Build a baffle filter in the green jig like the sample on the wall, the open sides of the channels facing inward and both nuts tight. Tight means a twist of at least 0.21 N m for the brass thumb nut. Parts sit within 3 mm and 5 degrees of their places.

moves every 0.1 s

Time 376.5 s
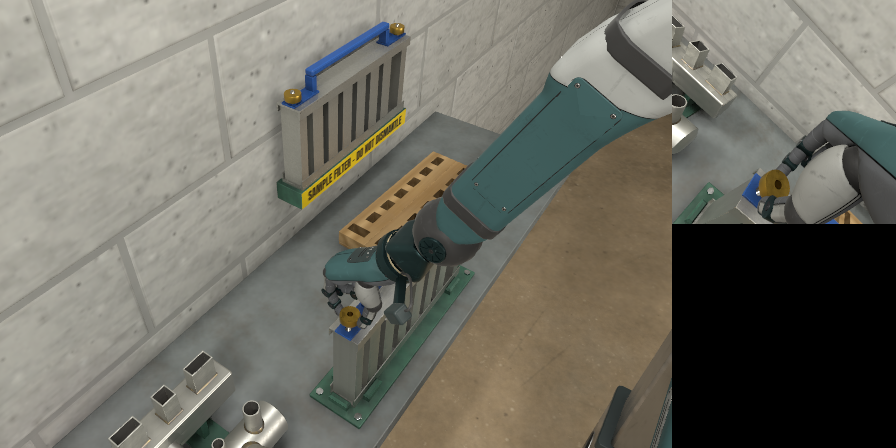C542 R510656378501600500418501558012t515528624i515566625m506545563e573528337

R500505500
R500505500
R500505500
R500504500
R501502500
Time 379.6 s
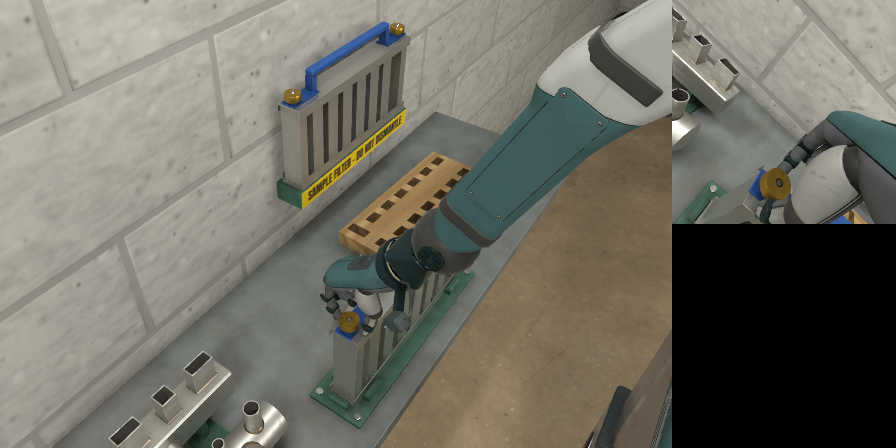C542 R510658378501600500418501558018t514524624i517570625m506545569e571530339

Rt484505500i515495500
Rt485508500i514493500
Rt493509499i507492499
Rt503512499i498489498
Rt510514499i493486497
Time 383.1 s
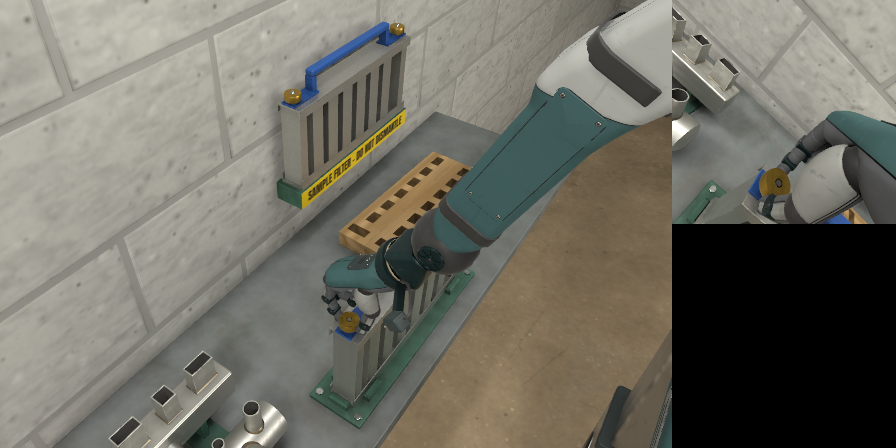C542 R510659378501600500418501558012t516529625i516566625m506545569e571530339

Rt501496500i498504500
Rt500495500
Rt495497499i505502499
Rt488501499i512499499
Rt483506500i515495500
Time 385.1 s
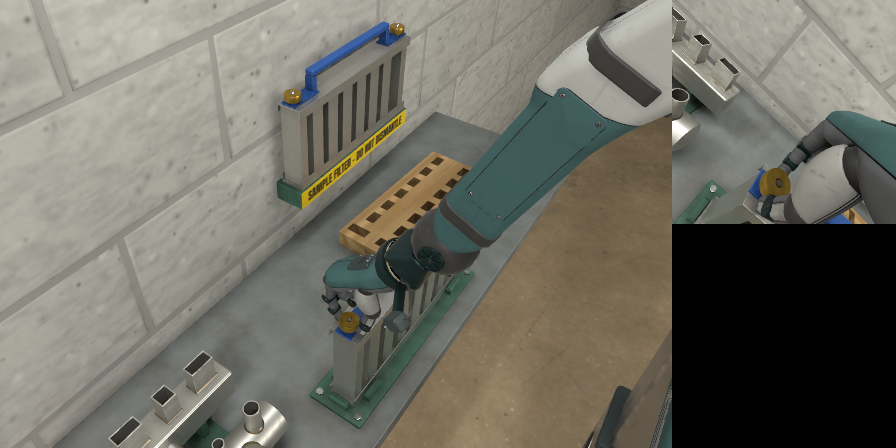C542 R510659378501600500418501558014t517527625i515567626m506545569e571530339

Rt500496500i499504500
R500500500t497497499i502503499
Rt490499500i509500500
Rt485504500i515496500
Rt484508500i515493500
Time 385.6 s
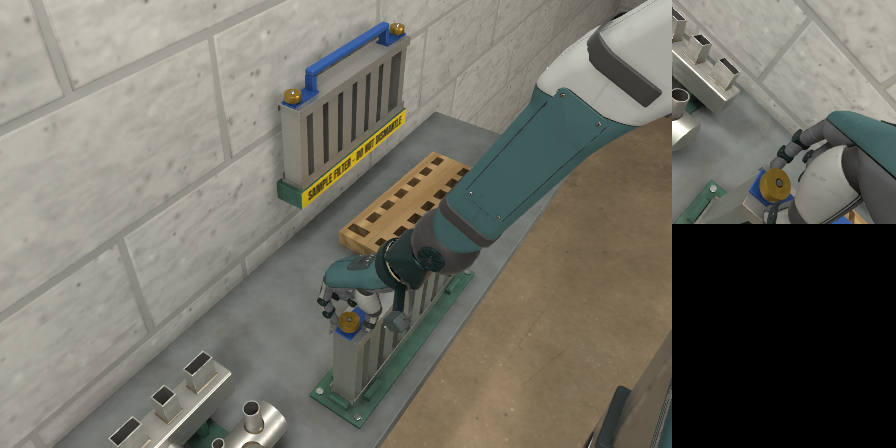C542 R510659378501600500419501558015t505526625i527568625m506545569e571530339

Rt491509500i508492500
Rt501511499i499490498
Rt509514499i493486497
Rt511513498i492485496
Rt512508499i493489497
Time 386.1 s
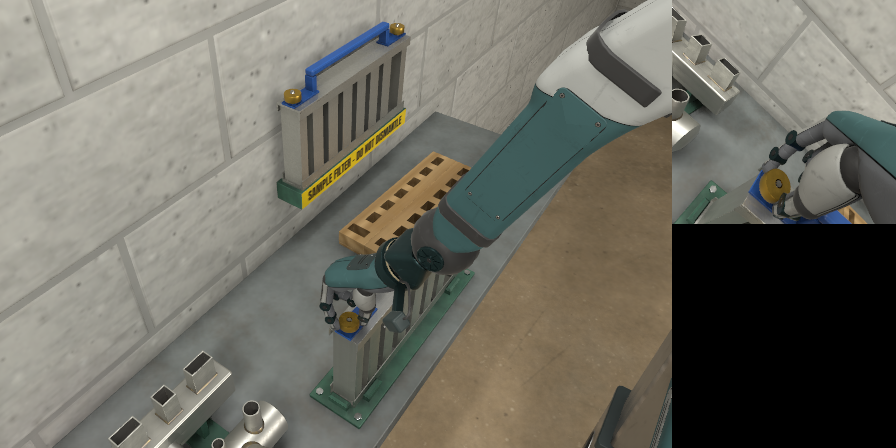C542 R509659378501600500419501558003t502535625i530561626m506545569e571530339

Ri493489496
Rt513508498i493489495
Rt513510497i493489495
Rt514511496i493488495
Rt513512496i493487495
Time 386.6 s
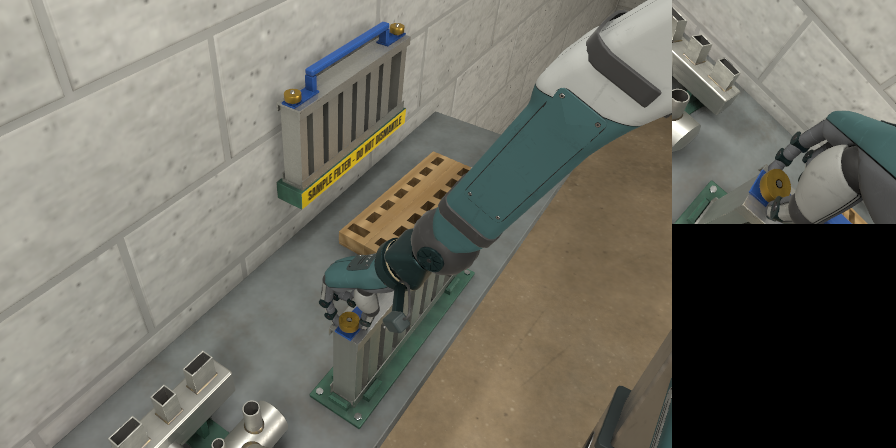C542 R509659378501600500418500558010t508530625i523565626m506545569e571530339

Rt513514495i494486495
Ri496485495
Rt509516495
Rt503499500i498501500
Rt502496500i499504500
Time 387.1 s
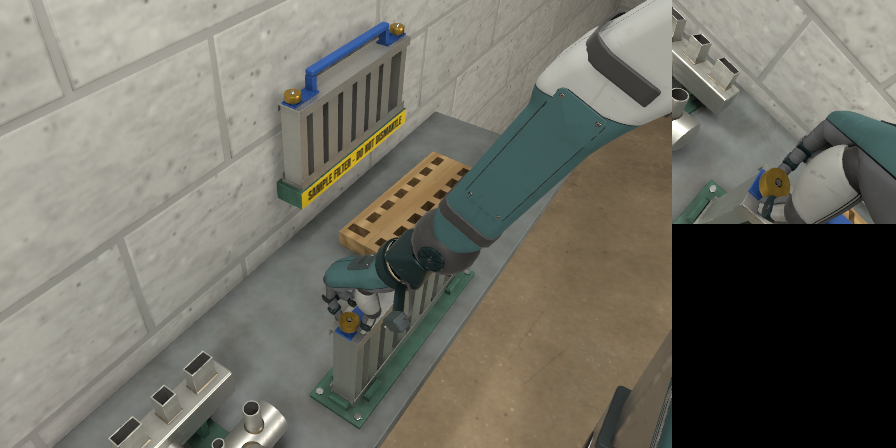C542 R510659378501600500418500558014t515527625i515567626m506545569e571530339

Rt500496500i500504500
Rt494498500i506502500
R500500500t487502500i513498500
Rt484506500i516493500
Rt488508499i511492499
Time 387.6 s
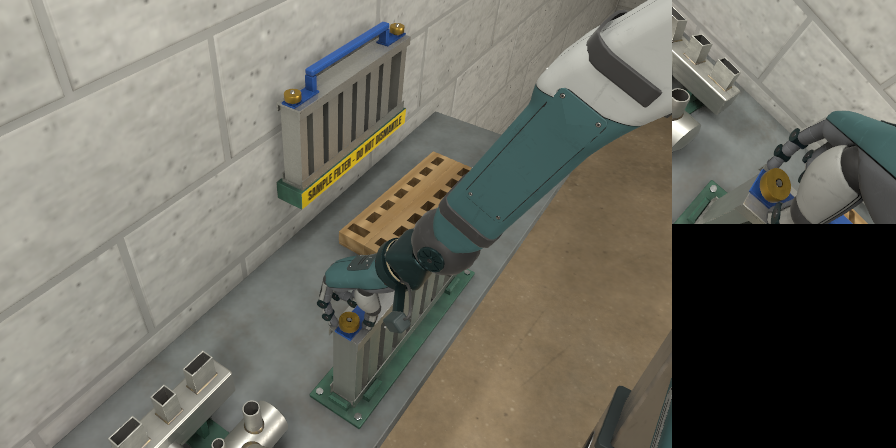C542 R510659378501600500418501558013t501528625i530566626m506545569e571530339

Rt497510500i503491499
Rt506513499i495488497
Rt511514498i492485496
Rt512508499i493488497
Rt512507499i493488496
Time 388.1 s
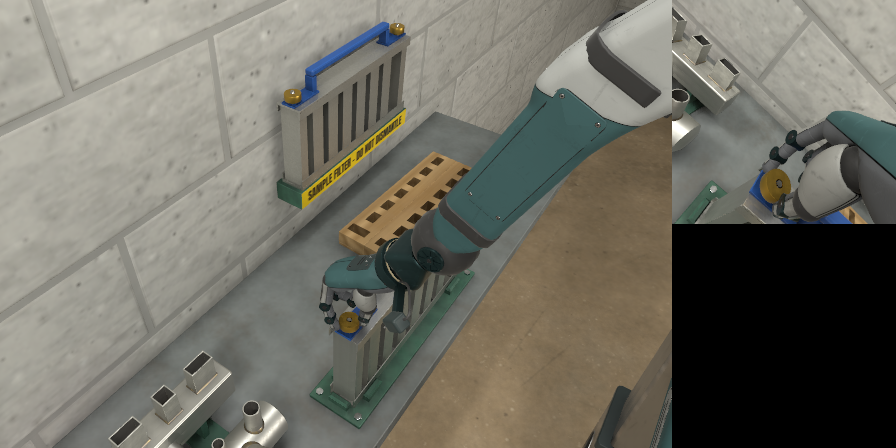C542 R509659378501600500419500558004t502534625i530561626m506545569e571530339

Rt512508499i492489496
Rt512509497i492488495
Rt512510497i492488495
Rt512512496i493487495
Rt512513496i494486495
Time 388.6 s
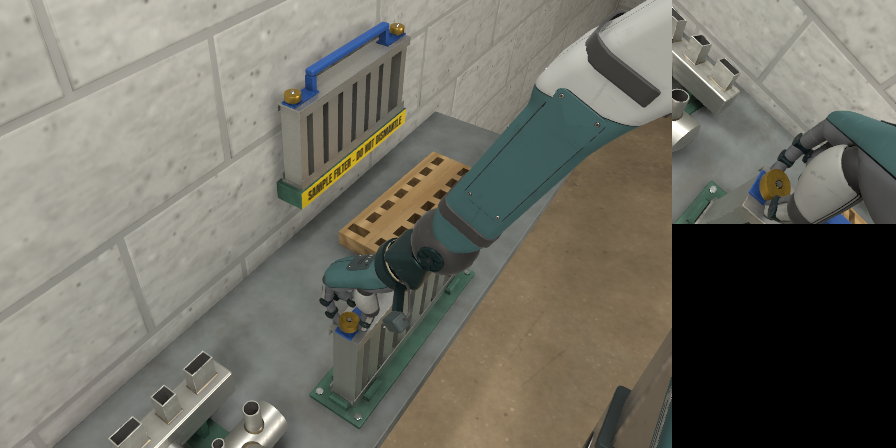C542 R509659378501600500418500558011t511529625i520566626m506545569e571530339

Rt510514495
Rt509515495
Rt503499499i498500499
Rt501496500i498503500
Rt501495500i499504500
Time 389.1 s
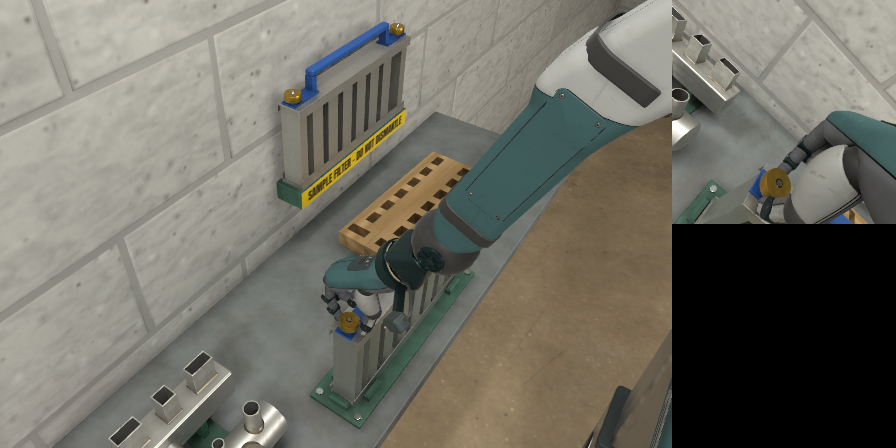C542 R510659378501600500418501558015t517526624i515569625m506545569e571530339

Rt496497500i503502500
Rt489500500i510499500
Rt484505500i515495500
Rt485508500i514493500
Rt493509499i507492499
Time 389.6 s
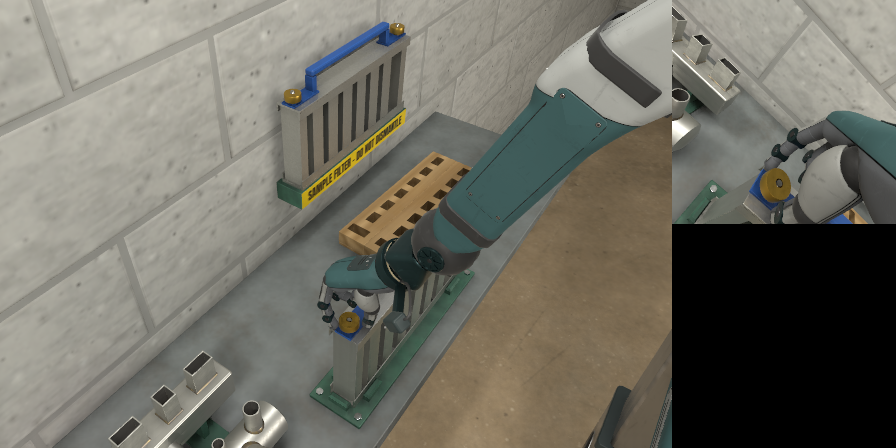C542 R510659378501600500418501558010t499529625i531564626m506545569e571530339

Rt503512499i498489498
Rt510514498i493486496
Rt512509500i492488497
hold
Rt511507499i493489496
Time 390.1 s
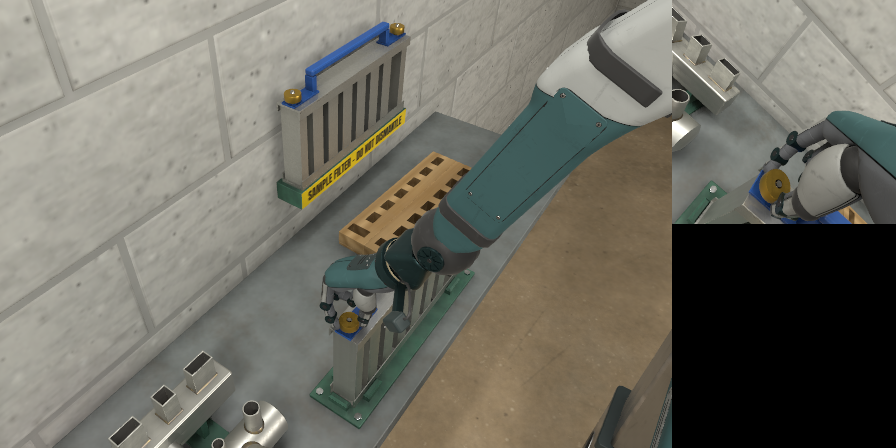C542 R509658378501600500418500558004t503534625i528562626m506545569e571530339

Rt512509497i494489495
Rt512509497i493489495
Rt513511496i493488495
Rt513512496i493487495
Ri494486495
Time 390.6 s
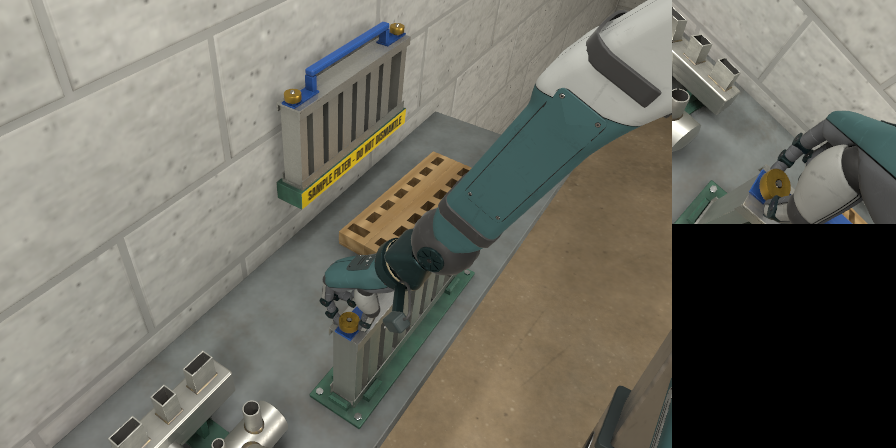C542 R509659378501600500418500558010t510530625i521565626m506545569e571530339

Rt510514495
Rt505500500i497500500
Rt503498500i499502500
Rt502496500i499504500
Rt499496499i501503499
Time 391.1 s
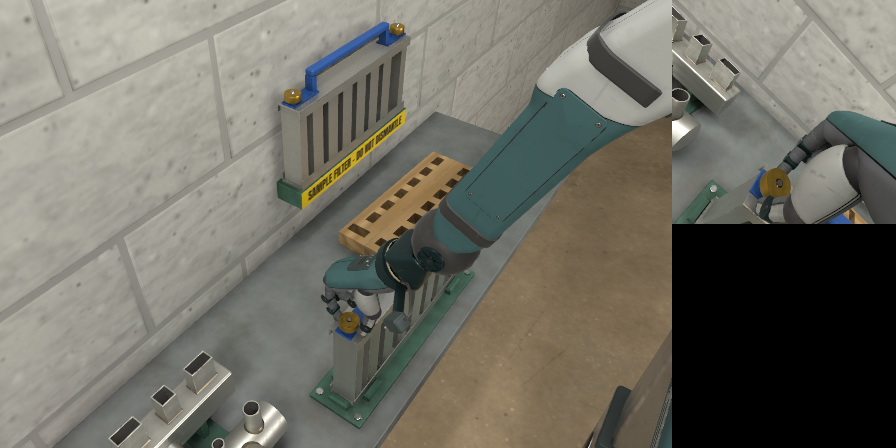C542 R510659378501600500418501558016t517525625i515569625m506545569e571530339

Rt491498499i507501499
Rt485503500i514497500
Rt483507500i515493500
Rt490509500i510492500
Rt499511500i501490499
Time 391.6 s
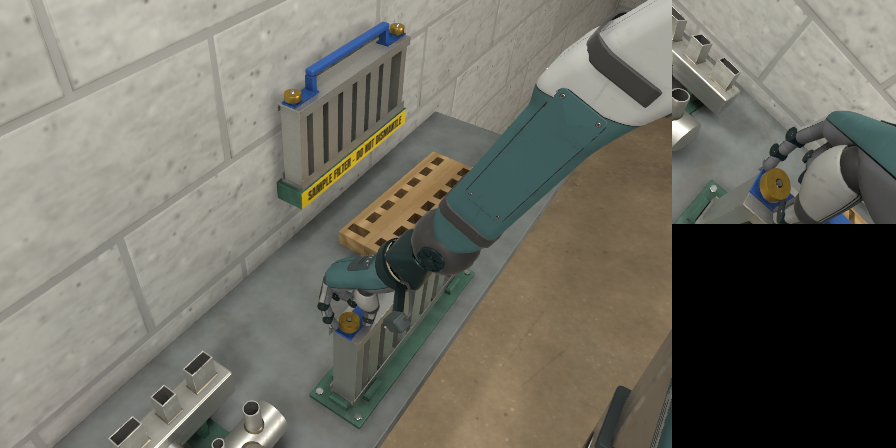C542 R510659378501600500418501558008t499531624i532563625m506545569e571530339

Rt508513499i494487497
Rt511514498i492486496
Rt512508499i493489497
Ri493489496
Rt512508498i493489496
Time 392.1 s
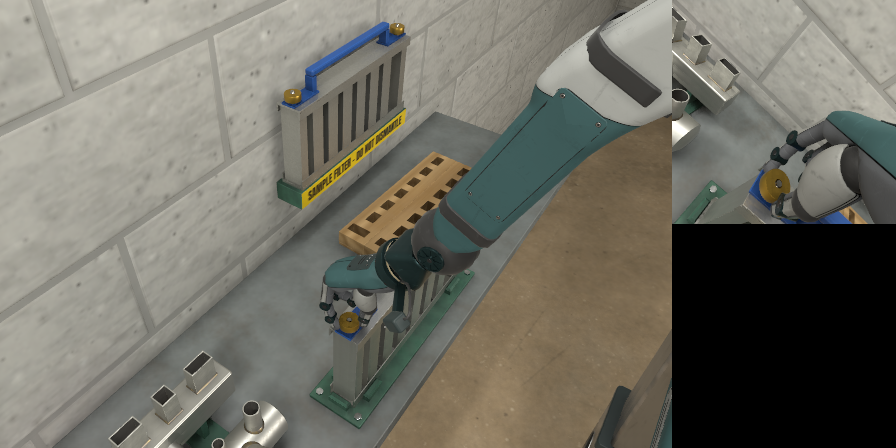C542 R509659378501600500419500558005t503534625i528562626m506545569e571530339

Rt512509497i492489495
Rt513510496i492488495
Rt514512496i493488495
Rt513513496i495486495
R501500500i496486495
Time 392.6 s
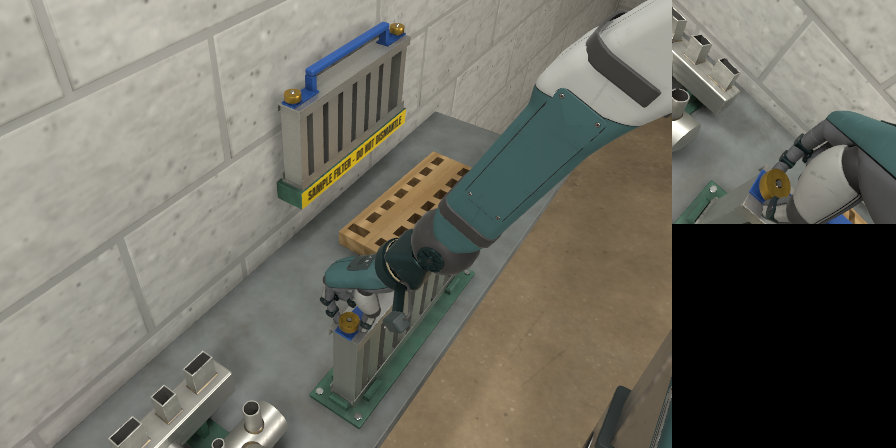C542 R509659378501600500418500558012t512528625i518566626m506545569e571530339

Rt509516495
Rt504499500i498501500
Rt503496500i499504500
Rt501496500
Rt495498500i504502500
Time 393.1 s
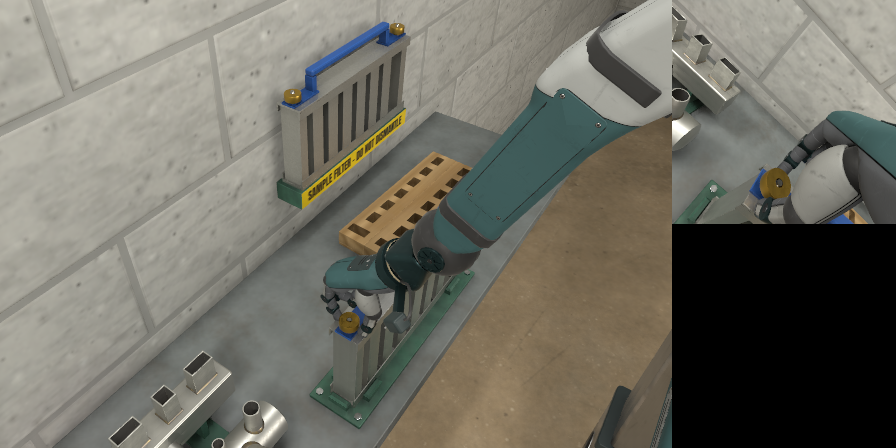C542 R510659378501600500418501558018t517525625i515570625m506545569e571530339

Rt487501500i511498500
Rt484506500i516494500
Rt486508499i513492499
Rt495510499i505491499
Rt505512499i497489498
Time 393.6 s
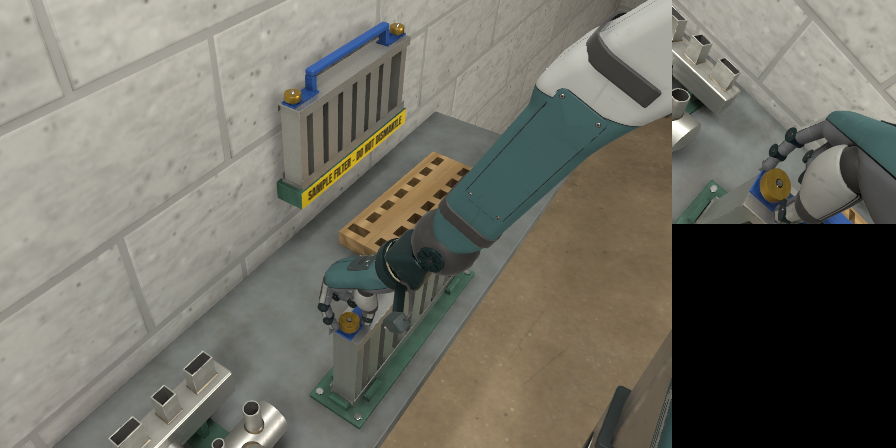C542 R510659378501600500418501558005t499533624i532562625m506545569e571530339

Rt511514499i492486497
Rt512508500
Rt512508499i493488496
Rt512508498i493488495
Rt512509497i492488495
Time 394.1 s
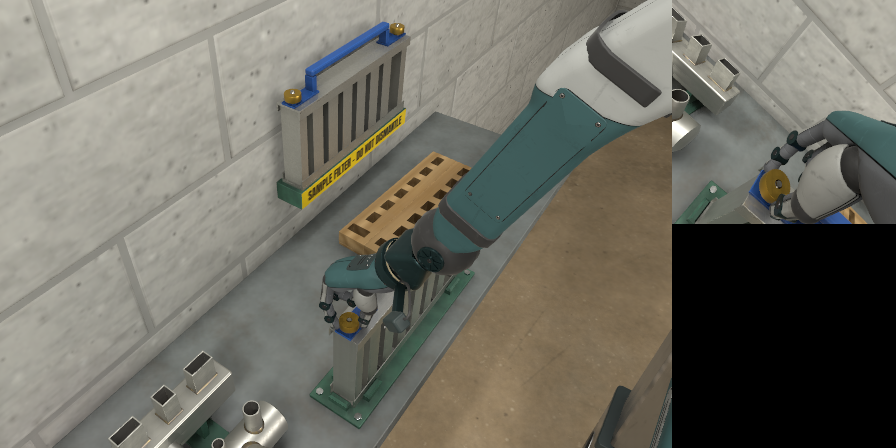C542 R509659378501600500418500558006t504533625i528563626m506545569e571530339

Rt512510497i492488495
Rt513511496i493487495
Rt512513496i494486495
Rt511514495i495485495
Rt509515495
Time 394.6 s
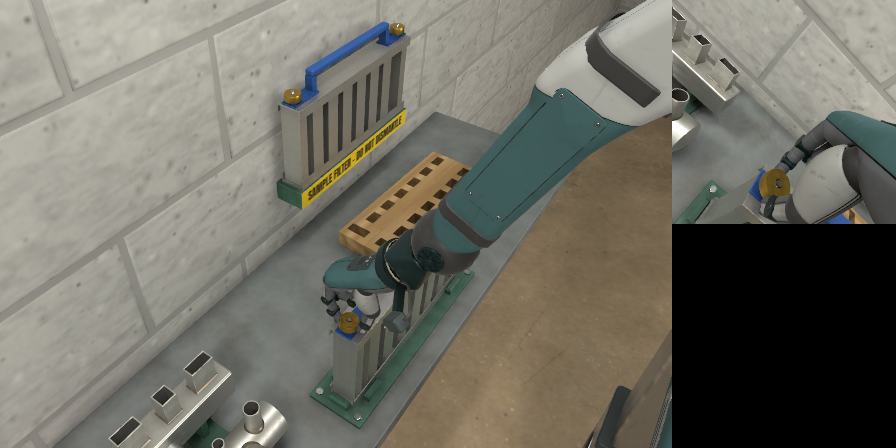C542 R509659378501600500418500558012t515529625i516566626m506545569e571530339

Rt503500500i497500500
Rt502497500i499503500
Rt501495500i499504500
R500500500t497496499i502502499
Rt490499500i509500500
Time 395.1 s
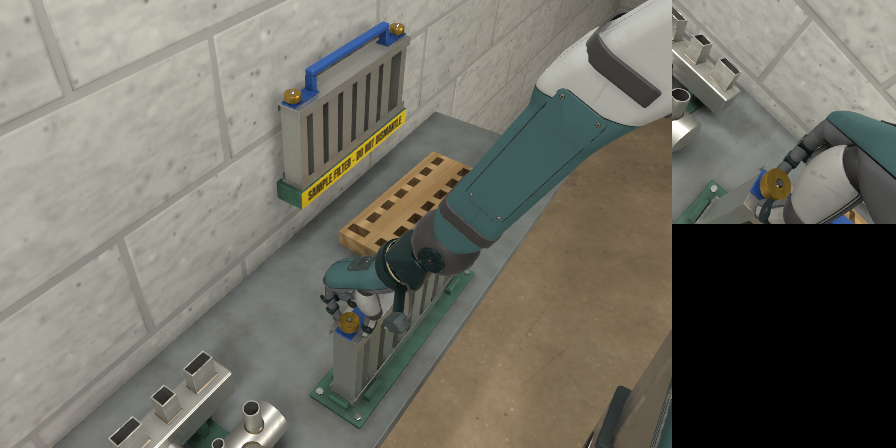C542 R510659378501600500418501558018t517524624i515570625m506545569e571530339

Rt484504500i514496500
Rt484508500i515493500
Rt491509499i508492499
Rt502511499i500490498
Rt510514499i494487497
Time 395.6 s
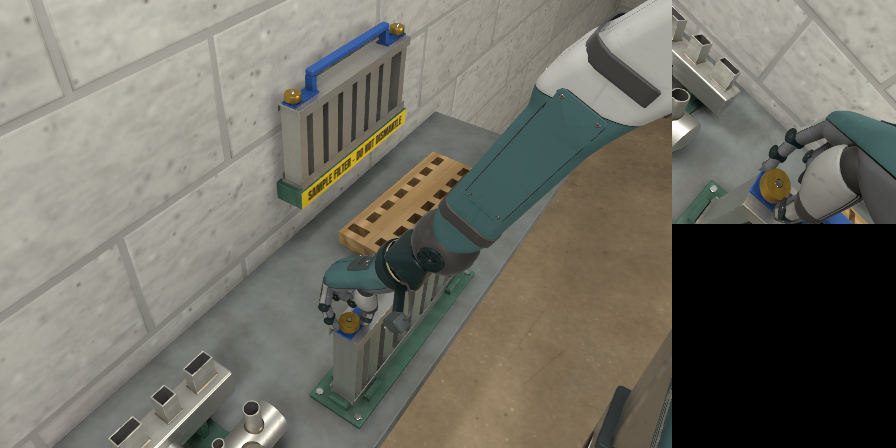C542 R509659378501600500418501558003t501535624i531561625m506545569e571530339

Rt511513498i492486496
Rt511508500i493489497
Rt511507499
Rt512508498i493489495
Rt513509497i493489495
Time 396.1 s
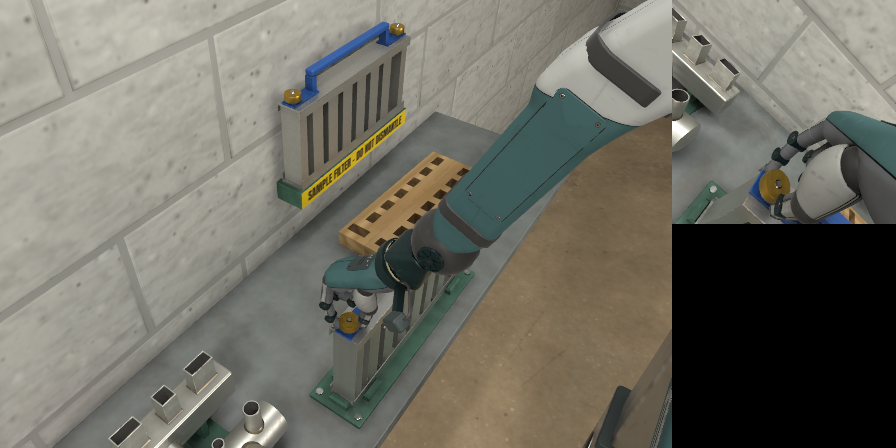C542 R509659378501600500418500558006t505533625i527562626m506545569e571530339

Rt513510496i492489495
Rt513511496i493488495
Rt512513496i494487496
Rt510514496
Rt508515495
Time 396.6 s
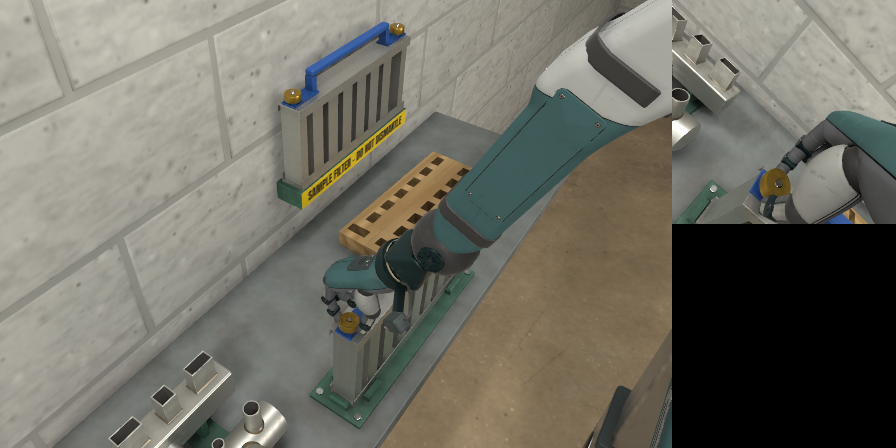C542 R510659378501600500418501558012t515529625i516566626m506545569e571530339

Rt503498500i498501500
Rt502495500i498504500
Rt500495500i500504500
Rt494498500i506502500
Rt486502500i512498500
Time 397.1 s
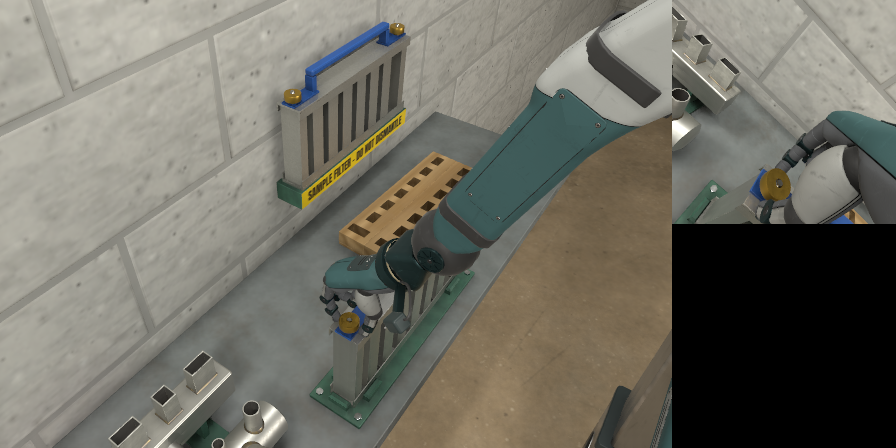C542 R510659378501600500418501558018t513524625i519570626m506545569e571530339

Rt483507500i515493500
Rt487509499i511492499
Rt497510499i503491498
Rt507512499i496488497
Rt511514498i492486496
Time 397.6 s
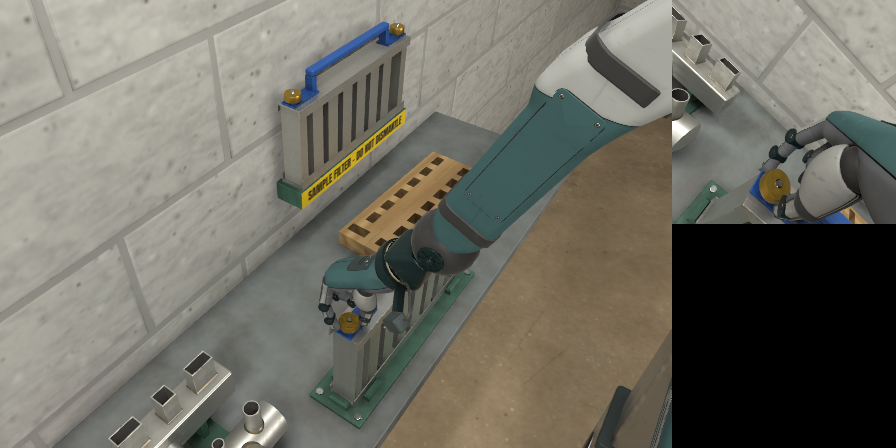C542 R509659378501600500418501558002t501535624i531560625m506545569e571530339

Rt512508500i493489497
Rt511508499
Rt512508498i493489496
Rt513509497i493489495
Rt513510497i492489495
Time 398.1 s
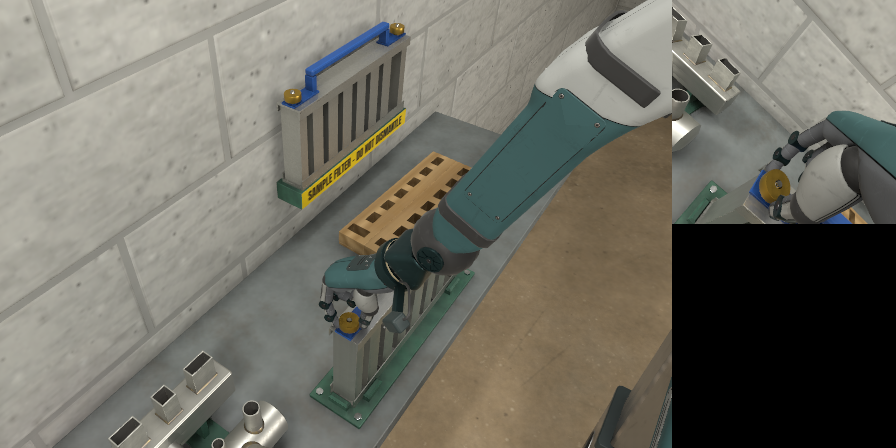C542 R509659378501600500418500558007t505532624i526563625m506545569e571530339

Rt514511496i493488495
Rt513513496i493487496
Rt512514496
hold
Rt504500500i498500500
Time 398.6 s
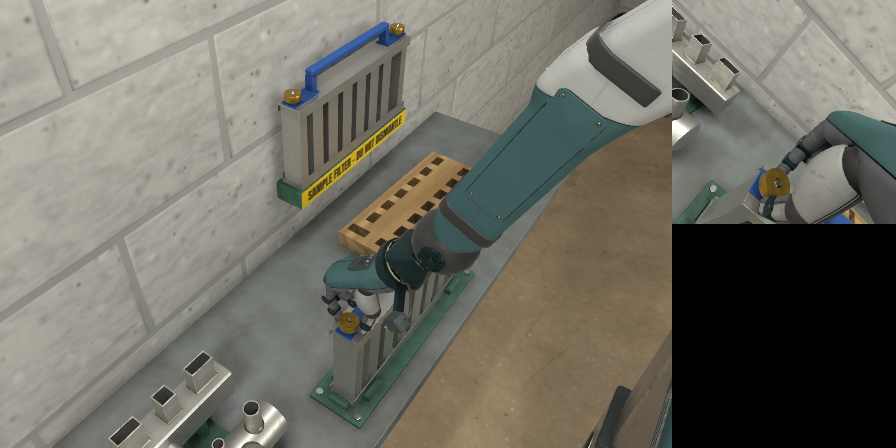C542 R510659378501600500418500558013t515528625i516567626m506545569e571530339

Rt503497499i499503499
Rt502496499i499504499
Rt497497499i503502499
Rt489500500i510499500
Rt484505500i515495500
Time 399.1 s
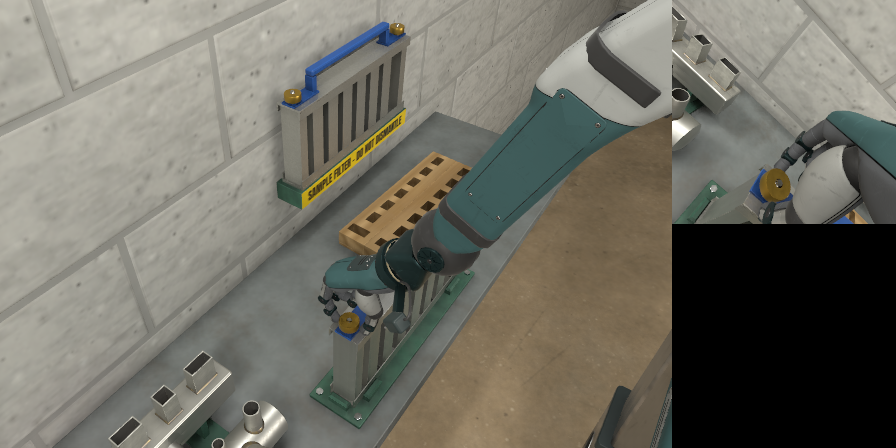C542 R510659378501600500418501558018t510524624i522569625m506545569e571530339

Rt485508500i514492500
Rt493509500i507492500
Rt503512500i498489499
Rt510514499i493486497
Rt512509499i492488496
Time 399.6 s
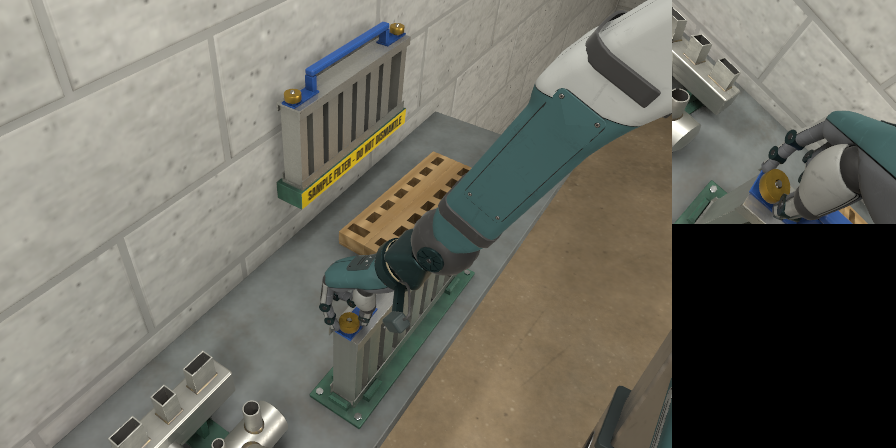C542 R509659378501600500418501558003t501535625i531561626m506545569e571530339

Rt512508499
Ri493488496
Rt513509498i493488496
Rt513510497i492488495
Rt514511496i492488495
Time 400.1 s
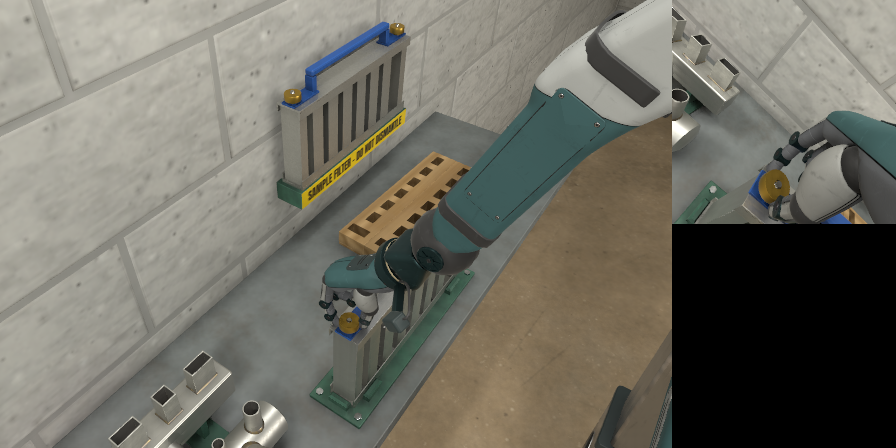C542 R509659378501600500418500558009t506531625i524564626m506545569e571530339

Rt514512496i493487495
Ri494486495
Rt510515495
Rt504500499i497499499
Rt502497500i499502500
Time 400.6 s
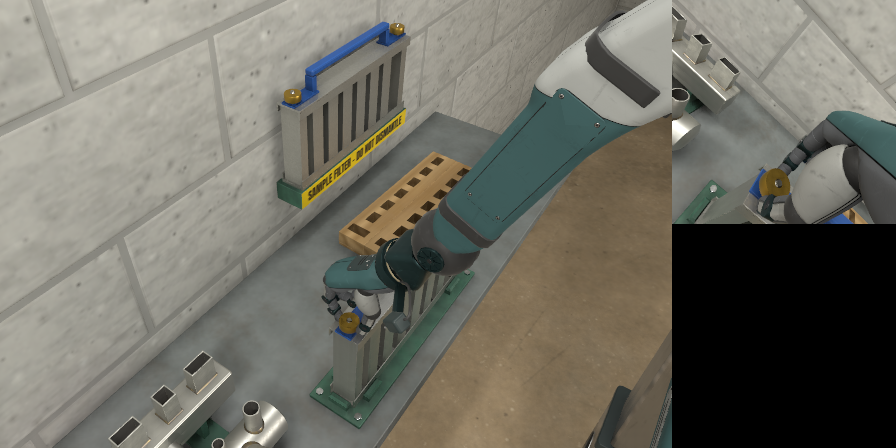C542 R510659378501600500418501558014t516528625i515567625m506545569e571530339

R500500500t501495500i500504500
Rt498497500i501503500
Rt492499500i508501500
Rt485503500i513496500
Rt484507500i515492500
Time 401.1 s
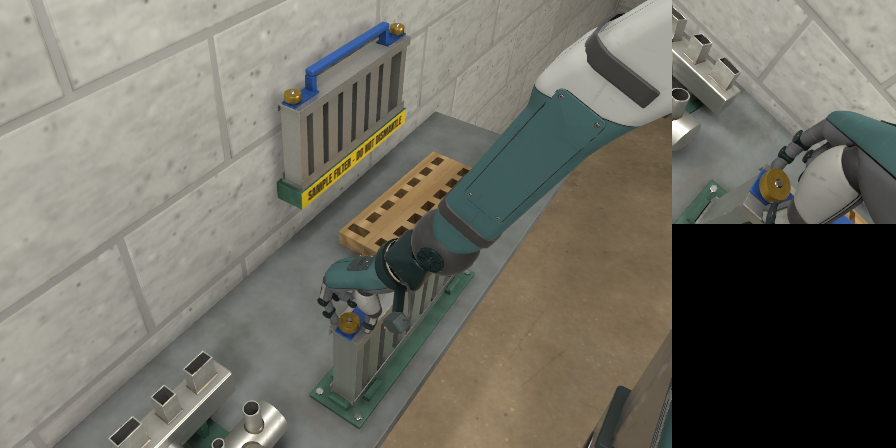C542 R510659378501600500418501558016t506526625i525568626m506545569e571530339

Rt490509499i510492499
Rt499511499i501490498
Rt507513499i494488497
Rt511513498i492486496
Rt512508500i494489497
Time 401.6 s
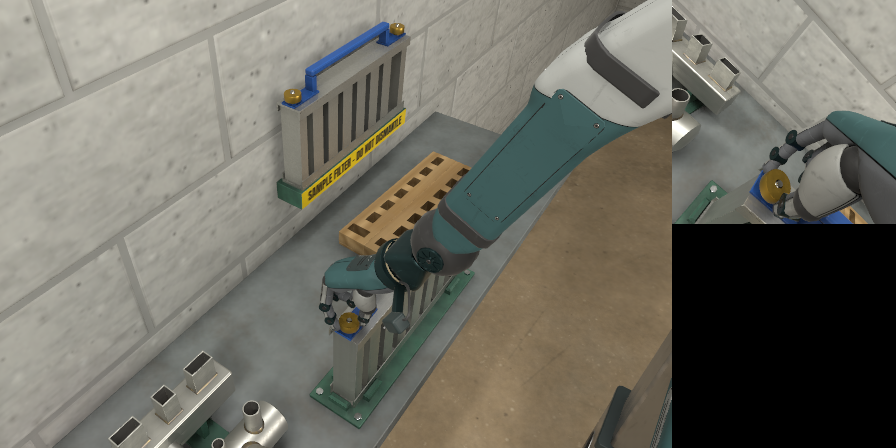C542 R509659378501600500418501558002t501536624i530560625m506545569e571530339

Rt512507499i494489496
Rt512508498i493489496
Rt512509497i492489495
Rt513510496i492489495
Rt513511496i493488495
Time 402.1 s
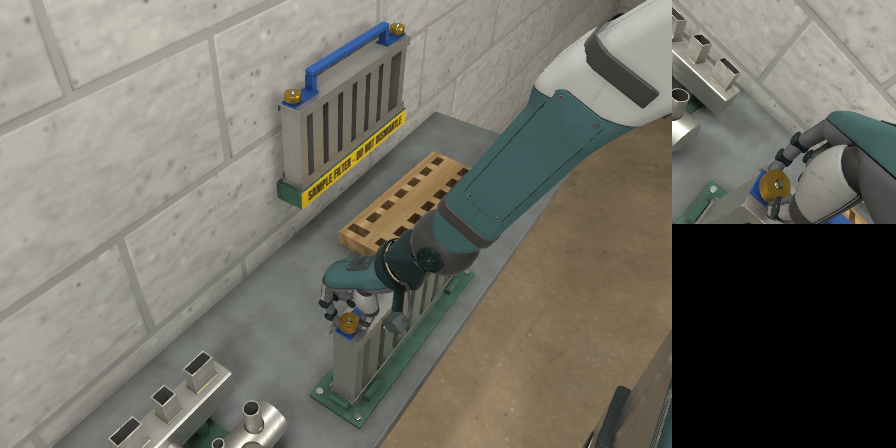C542 R509659378501600500418500558009t508530624i523564625m506545569e571530339

Rt512513496i494487496
Rt511514496i496486496
hold
Rt504499500i498501500
Rt502496500i499504500
